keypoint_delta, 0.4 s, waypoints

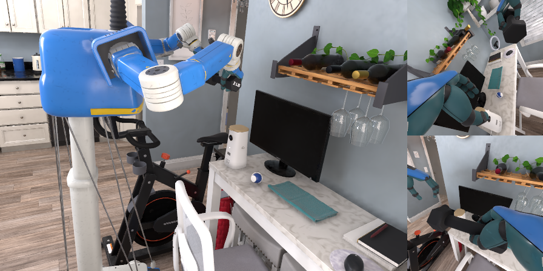R 90 221 1140, -39 81 44, 82 9 56, 0, tips 14 48 122, 20 57 123, 4 63 120. L 31 228 1423, 8 100 -2, -96 8 27, 46, tips 15 -16 124, 21 -77 125, 4 -77 125. Base. Camera 1654, 2 35 94, 100 -6 0

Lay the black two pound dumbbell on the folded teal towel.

R494496498501500501501499501t506515493i500485494m500500500 L493498498498500502506499500t500500500 B533515581
